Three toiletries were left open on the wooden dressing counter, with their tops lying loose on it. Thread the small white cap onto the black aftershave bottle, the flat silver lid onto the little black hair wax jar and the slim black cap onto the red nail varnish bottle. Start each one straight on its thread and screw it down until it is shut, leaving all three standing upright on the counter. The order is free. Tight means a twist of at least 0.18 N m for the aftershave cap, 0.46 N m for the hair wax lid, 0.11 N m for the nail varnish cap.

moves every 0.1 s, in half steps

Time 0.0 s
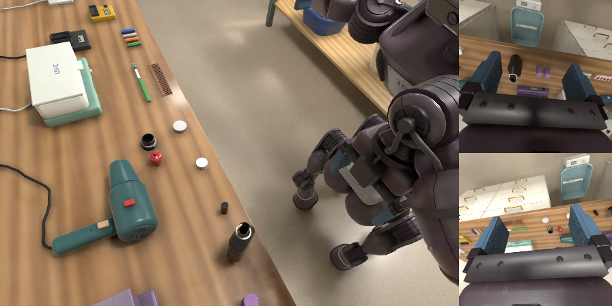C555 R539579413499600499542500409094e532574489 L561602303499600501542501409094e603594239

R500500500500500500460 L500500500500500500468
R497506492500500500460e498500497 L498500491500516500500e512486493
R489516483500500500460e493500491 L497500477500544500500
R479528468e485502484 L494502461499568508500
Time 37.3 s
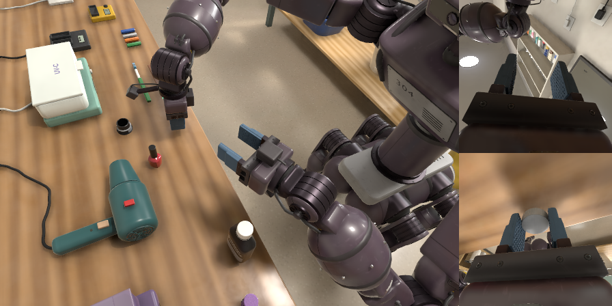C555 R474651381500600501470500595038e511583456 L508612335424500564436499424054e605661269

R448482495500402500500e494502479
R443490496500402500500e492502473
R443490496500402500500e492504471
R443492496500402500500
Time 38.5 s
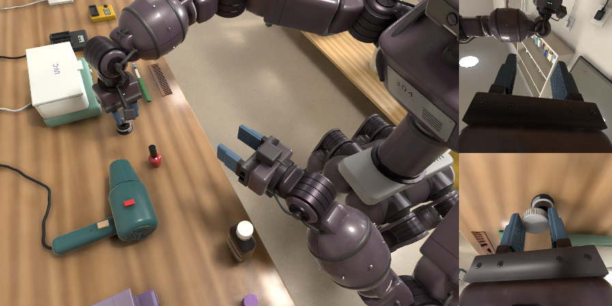C555 R440647379499600500427500431038e506589435 L508612334424500564436499424054e606661269

R476520499500442500500
R490520500500468500500
hold
hold
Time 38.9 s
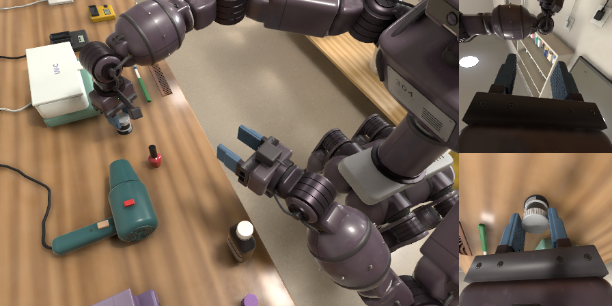C555 R438650378500600500442500418038e506592432 L508612334424500564436500424054e606661269

R500498500
R500500500500500500500
R499502498
R497502500
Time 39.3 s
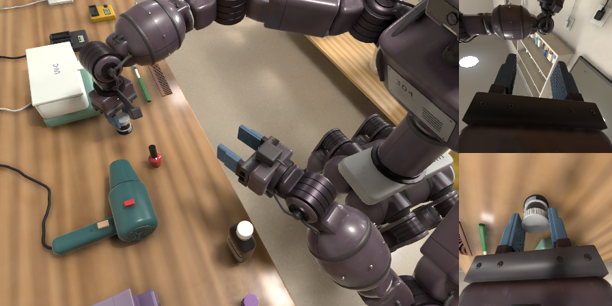C555 R438650378500600500442500418038e506592432 L508612334424500564436500424054e606661269

R496502498
R499506498
R499508498
R500510500
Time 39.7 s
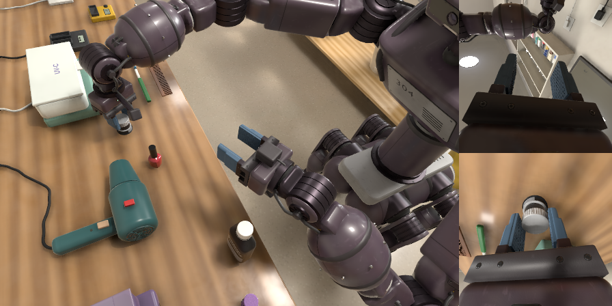C555 R438651378499600500442500418038e506593431 L508612334424500564436499424054e606661269

R500512500
R501514502
R500514503
R498516501
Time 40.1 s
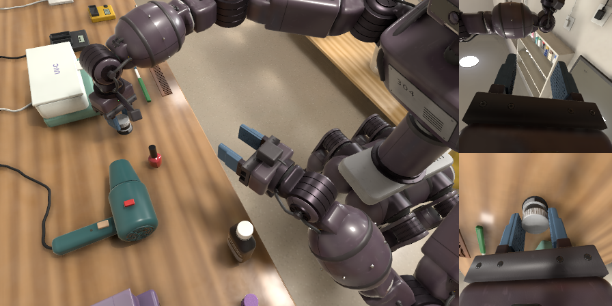C555 R438651378499600500442500418038e506593430 L508612334424500564436499424054e606661269

hold
hold
R498502501
R498490501
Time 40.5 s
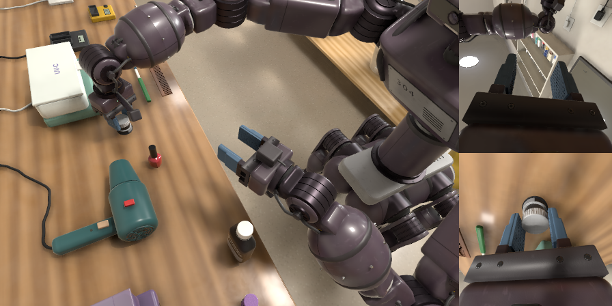C555 R438651378500600500442500418038e506593430 L508613334424500564436500424054e606661269

R498488501
hold
hold
R500500500
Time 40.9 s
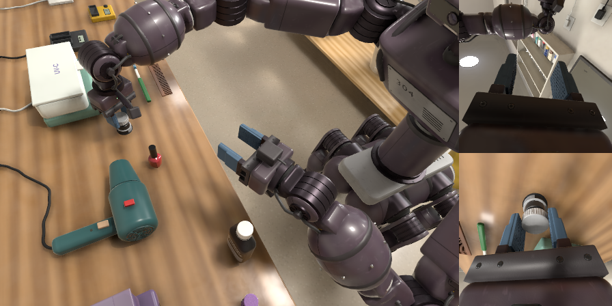C555 R438649378499600500442500418038e506592431 L508612334424500564436499424054e606661269

R500502500
R502500499
R503498498
R503502498
